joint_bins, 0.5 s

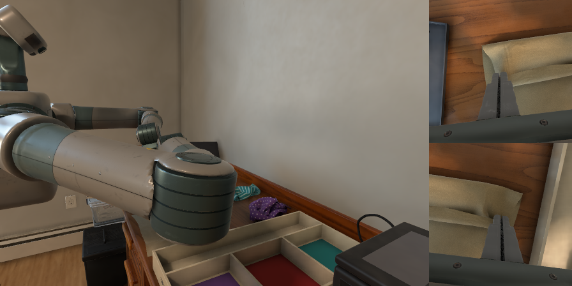R joints 81 63 -88 141 -107 83 -98, 445 -266 39, 19 8 -98, -6 -99 -9, 2. L joints 89 11 -95 122 74 -84 109, 457 -65 42, 18 -10 -98, -7 -99 9, 2. Torso joints 579. Base. Camera 158 -876 423, 52 84 -18, 85 -52 2

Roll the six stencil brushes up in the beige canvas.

121 124 124 118 122 125 123 8 123 127 123 118 127 131 118 4 128 128 128 128
